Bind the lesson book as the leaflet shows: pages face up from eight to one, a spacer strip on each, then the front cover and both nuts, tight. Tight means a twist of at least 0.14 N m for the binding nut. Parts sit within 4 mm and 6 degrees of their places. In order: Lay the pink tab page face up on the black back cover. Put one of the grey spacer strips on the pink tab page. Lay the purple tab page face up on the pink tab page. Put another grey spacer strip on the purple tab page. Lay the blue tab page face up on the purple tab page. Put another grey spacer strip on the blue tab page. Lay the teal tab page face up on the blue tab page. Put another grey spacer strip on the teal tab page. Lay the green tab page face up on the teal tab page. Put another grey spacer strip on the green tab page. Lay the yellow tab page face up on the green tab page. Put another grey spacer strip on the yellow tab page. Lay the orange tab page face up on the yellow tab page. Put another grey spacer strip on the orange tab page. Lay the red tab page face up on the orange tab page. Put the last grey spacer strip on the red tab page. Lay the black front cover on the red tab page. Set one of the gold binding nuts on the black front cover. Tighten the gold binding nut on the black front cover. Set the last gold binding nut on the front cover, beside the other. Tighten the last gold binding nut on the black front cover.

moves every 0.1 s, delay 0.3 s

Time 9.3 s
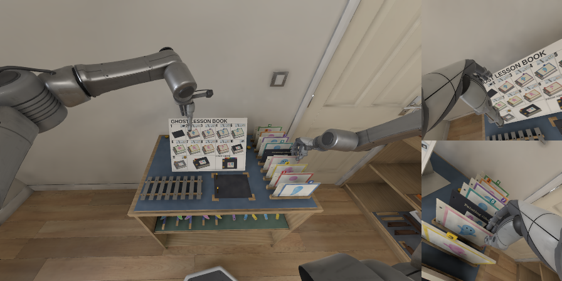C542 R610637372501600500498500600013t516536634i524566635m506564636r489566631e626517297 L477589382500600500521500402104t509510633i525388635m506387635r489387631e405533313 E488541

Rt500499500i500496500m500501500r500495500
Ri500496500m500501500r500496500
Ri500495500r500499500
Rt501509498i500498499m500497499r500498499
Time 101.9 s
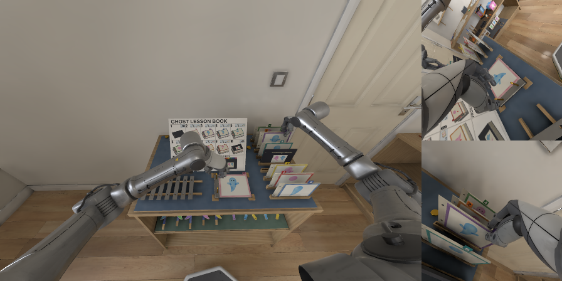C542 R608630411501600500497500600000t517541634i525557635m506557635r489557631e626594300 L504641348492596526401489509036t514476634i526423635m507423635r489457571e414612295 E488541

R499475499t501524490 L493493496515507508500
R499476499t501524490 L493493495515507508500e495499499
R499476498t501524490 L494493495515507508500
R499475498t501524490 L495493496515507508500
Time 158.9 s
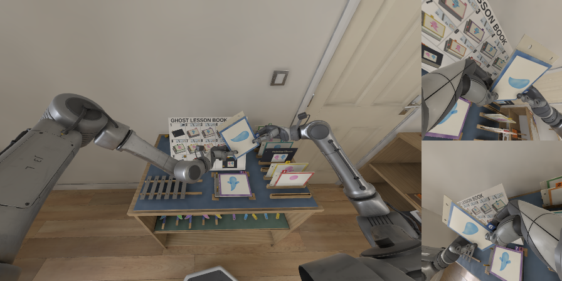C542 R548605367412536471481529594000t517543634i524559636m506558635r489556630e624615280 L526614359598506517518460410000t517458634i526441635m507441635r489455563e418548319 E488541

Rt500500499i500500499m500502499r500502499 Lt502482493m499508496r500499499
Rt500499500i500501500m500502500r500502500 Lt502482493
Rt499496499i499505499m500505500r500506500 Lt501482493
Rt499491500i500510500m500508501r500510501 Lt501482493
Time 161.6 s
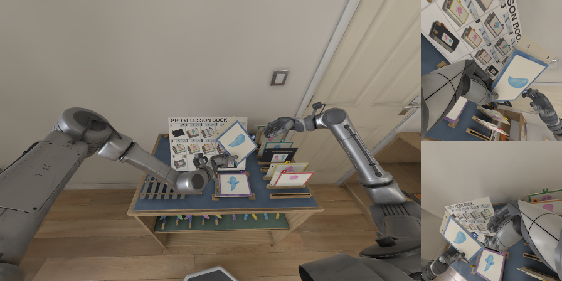C542 R565601374415545472483528595024t515531634i525571636m506571635r489571632e630605284 L526618355596496529522444420000t517457634i526441636m506442635r489454560e417558319 E488541

R521499513505500484500t500507498i500497499m500497499 L509505486488490490500t500483493
R522499513505500484500t501513496i499493498m500495499 L509505486488490490500t500483493
R522499514506500484500t499496501i500502501m500500501 L508504486489490490500t500482493
R521500513506500484500m500502501 L508504486489491490500t500482493
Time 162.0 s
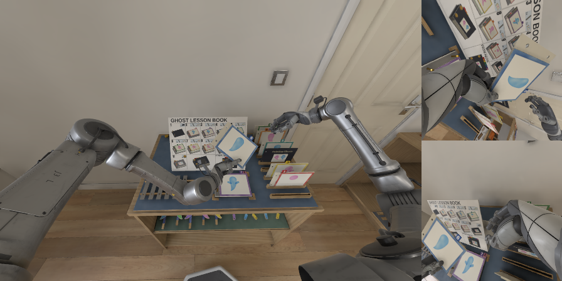C542 R574602380427564475488523596013t517538633i524565634m506569635r489568632e633596288 L529620351590490542522428434000t517457634i526441636m507442635r489454560e420566318 E488541

R521500513506500484500 L508504487488491490500t500482493
R521500513506500484500 L509504487488491490500t500483493
R521500513506500484500 L509505487488490490500t500483493
R520501512505500484500 L509504487489490490500t500483494
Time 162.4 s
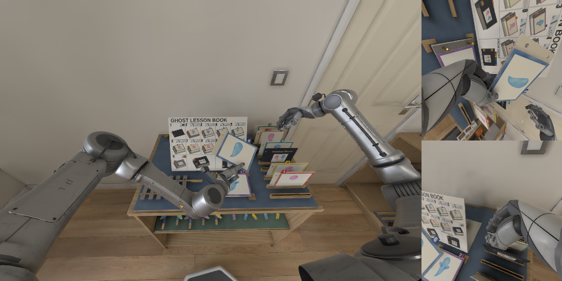C542 R585603388445581481493518598013t516537633i524566635m506567635r489568632e634589292 L533623346581486557519414452000t517457634i526441636m506442635r489454560e423576317 E488541

R519504510505500484500 L508504488489491490500t500482494
R518507509506500484500 L508505488489491490500t500482494
R516511506506500485500 L507508489489491491500t500482493
R514514503505500487500 L506510490490492492500t500482493
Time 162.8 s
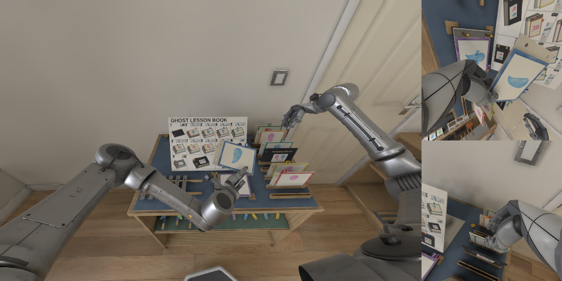C542 R595604394465593487496512599018t516533634i525568635m506568635r489568632e635584294 L536625342570486570511405470000t517458634i526441636m506442635r489454560e427585315 E488541

R511517500504500488500 L504512493491493492500t500482493
R509520499504500489500 L503514495492494493500t500483493
R507520499504500490500 L501516496493494494500t500483493
R506521499503500492500 L500517497494495495500t499483493
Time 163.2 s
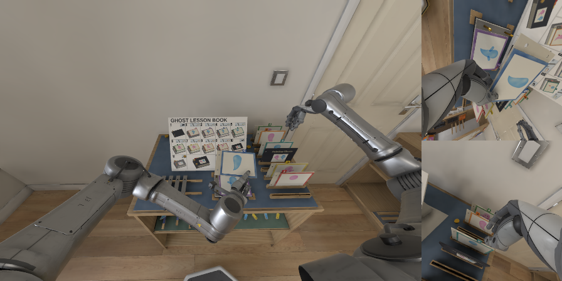C542 R603608397482598494497506600018t516533634i525568636m506568635r489568632e636583294 L539628339560489579502401484000t517457634i526441636m506442635r489454560e431594311 E488541

R504519499502500495500 L500516498494496495500t499483493
R502517498 L500513498495497496500t499483493
R500513498 L500510498497497497500t499483494
R499509499 L500506499498498498500t499483494
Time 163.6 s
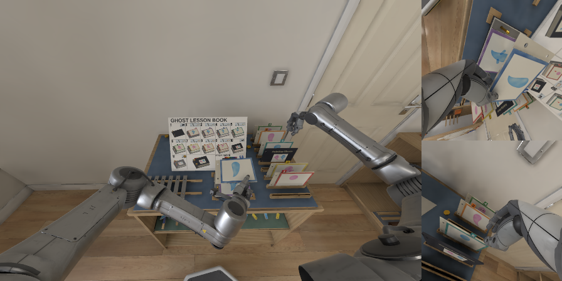C542 R607616398497600499498501600018t516533634i525568635m506568635r489568632e636587291 L539634338552493585493400495000t517458634i526441636m506442635r489454560e433602307 E488541

R499505499 L499503499t499482494
Lt499482493
L499500499500500500500t499482493
Lt499482493
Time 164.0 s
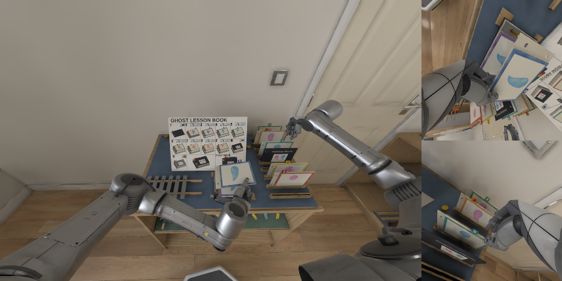C542 R609624398500600500498500600018t516533634i525568636m506568635r489568632e635590290 L540640337547495588488401501000t517458634i526441636m506442635r489454560e433606304 E488541

Lt499483493
L499500499t499483493
L499503499t499483493
L499506499501500501500t499483494
L499507498501500502500t499483494
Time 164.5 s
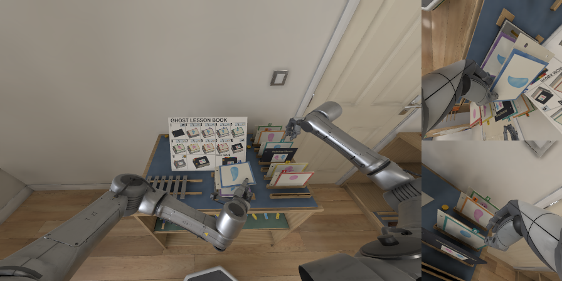C542 R609625398500600500498500600018t516533634i525568635m506568635r489568632e635590290 L540641338547496588487401502000t517458634i526441636m506442635r489454560e433606304 E488541

L499506498501500502500t499483494
L499505499t499482493
L499504499t499482493
L499502499t499482493
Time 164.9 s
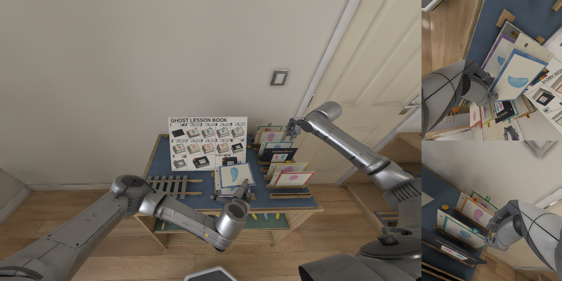C542 R609625398500600500498500600018t516533634i525568635m506568635r489568631e635590290 L540643338547496588488401501000t517458634i526441636m506442635r489454560e433607304 E488541

L500501499t499483493
Lt499483493
Lt499483494
Lt499483494m500506497
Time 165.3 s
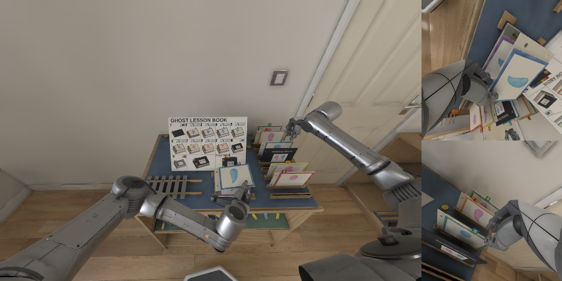C542 R609625398500600500498500600018t516533634i525568635m506568635r489568632e635590290 L539645337547496588490401501000t517458634i526441636m506442635r489454560e433608303 E488541

Lt499483494
L499499498t499482493
L499500499501501501500t499482493
L499502499t498483493
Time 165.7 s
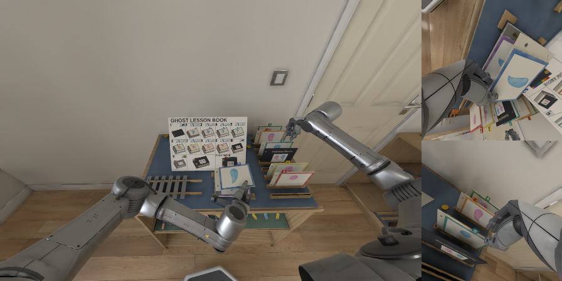C542 R609625398500600500498500600018t516533634i525568635m506568635r489568631e635590290 L540646338547496588490401501000t517458634i526441636m507442635r489454560e434608303 E488541

L499503499t498483493
L499503499t498483493
L499503499t498483494
L499503499t498483494
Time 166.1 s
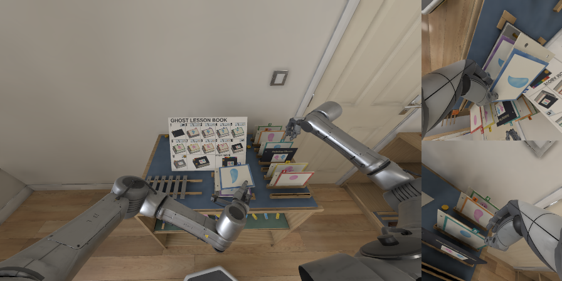C542 R609625398500600500498500600018t516533634i525568636m506568635r489568631e635590290 L540646338548496588490400500000t517458634i526441636m507442635r489454560e434608303 E488541

L499503498t498483494
L500503498t498483493
L500503499t498483493
L499502499t498483493
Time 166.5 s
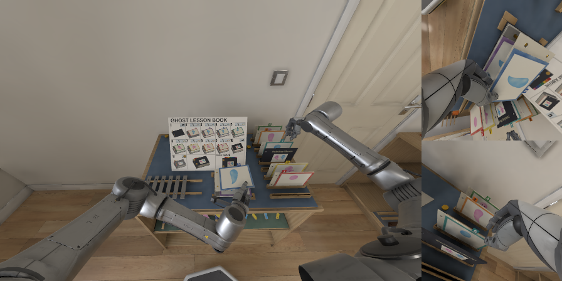C542 R609625398500600500498500600018t516533634i525568635m506568635r489568632e635590290 L539648338548496588490400500000t517458634i526441636m507442635r489454560e434609303 E488541

Lt498483494
Lt498483494
Lt498483494
Lt498483493
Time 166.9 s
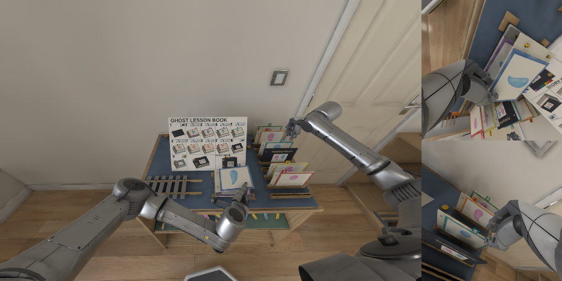C542 R609625398500600500498500600018t516533634i525568635m506568635r489568632e635590290 L539649337548496588490400500000t517458634i526441636m507442635r489454560e434610302 E488541

L500499499499500500500t498483493
L500499499499500499500t498483493
L499500499498500498500t498483494
L499501500498500498500t498483494
L499502500498500498500t498483494
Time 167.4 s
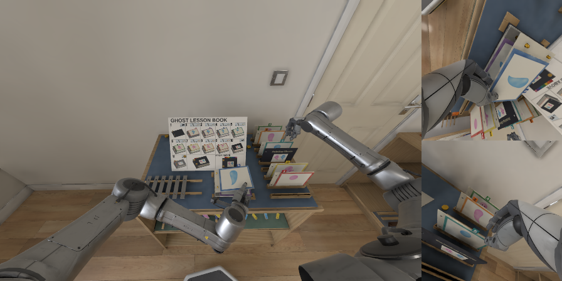C542 R609625398500600500498500600018t516533634i525568635m506568635r489568631e635590290 L539649337548496588490400500000t517458634i526441636m507442635r489454560e434610302 E488541

L499503499499500498500t498483493
L499504499500500498500t498482493
L499504499500500498500t498482493
L499503499500500498500t498483494
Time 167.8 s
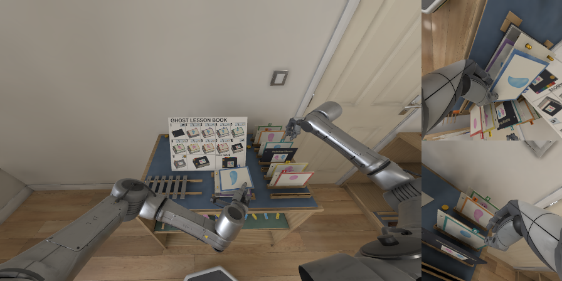C542 R609625398500600500498500600018t516533634i525568635m506568635r489568631e635590290 L539650338548497588488401504000t517458634i526441636m507442635r489454560e433610302 E488541

Lt498483494
Lt498483494
Lt498482493
L499499499t498482493
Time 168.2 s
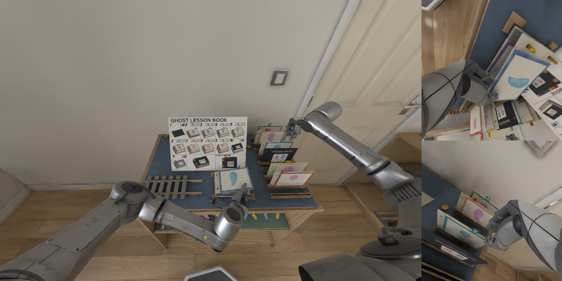C542 R609625398500600500498500600018t516533634i525568635m506568635r489568632e635590290 L539652338547496588485401504000t517458634i526442636m507442635r489454560e432612300 E488541

Lt499491497i499506498m500503499
Lt500501500i500501500m500501500
Li500499500m500499500
hold
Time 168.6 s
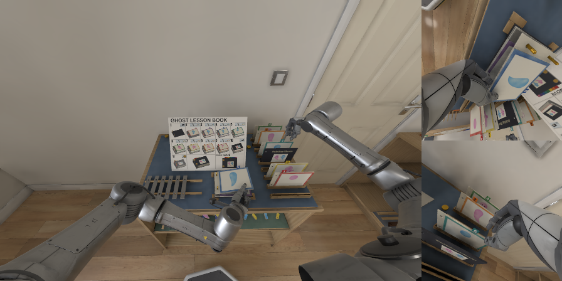C542 R609625398500600500498500600018t516533634i525568635m506568635r489568632e635590290 L539652338547496588485401504000t517458634i526441636m507442635r489454560e432612300 E488541

Lt500500499i500499500m500499500
Lt500501500i500499500m500499500
Lt499504500i499496500m500496500
Li499496499
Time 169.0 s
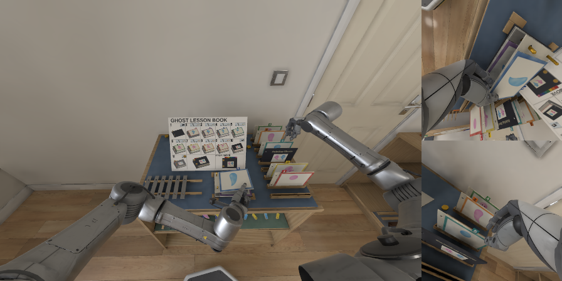C542 R609625398500600500498500600018t516533634i525568635m506568635r489568631e635590290 L539652338547496588485401504004t517460634i526440636m507440635r489454560e432612300 E488541

Lt500501500i500498500
hold
Li500501500
hold
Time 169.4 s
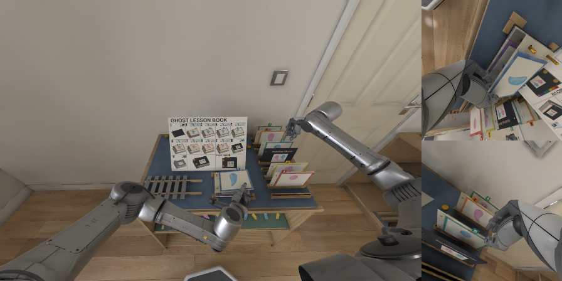C542 R609625398500600500498500600018t516533634i525568635m506568635r489568631e635590290 L539652338547496588485401504011t516463634i525436635m507437636r489454560e432612300 E488541

hold
L499499496
L500499493
L500499490
L500498489
L500498489
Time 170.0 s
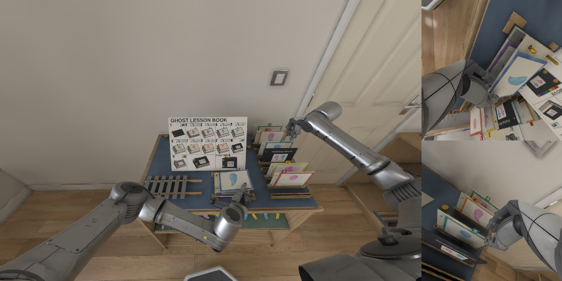C542 R609625398500600500498500600018t516533634i525568635m506568635r489568632e635590290 L539652337547496588485401504010t516462634i525436636m507436636r489454560e432612300 E488541

L500498489
L500499488
L500499488
L500498488
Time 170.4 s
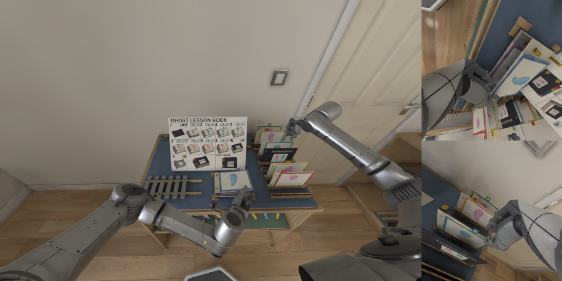C542 R609625398500600500498500600018t516533634i525568635m506568635r489568632e635590290 L539652334548496588485401504010t516462634i525436636m507436636r489454560e432613299 E488541

L499496489e503500500
L499496489
L499496490r500502505
Lr500503507
